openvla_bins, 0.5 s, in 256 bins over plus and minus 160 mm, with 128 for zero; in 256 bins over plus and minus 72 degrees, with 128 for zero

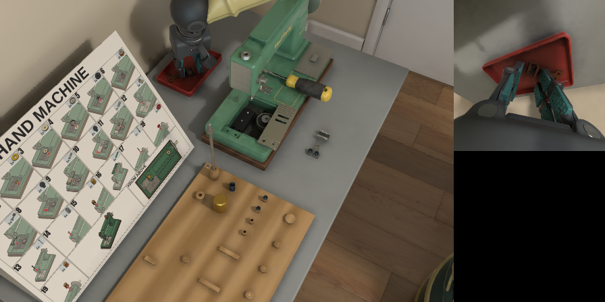R -91 -212 1132, -10 28 96, -94 28 -19, 33. Base. Camera 840, -1 -57 -82

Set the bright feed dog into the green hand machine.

128 91 74 118 126 133 76 128 128 128
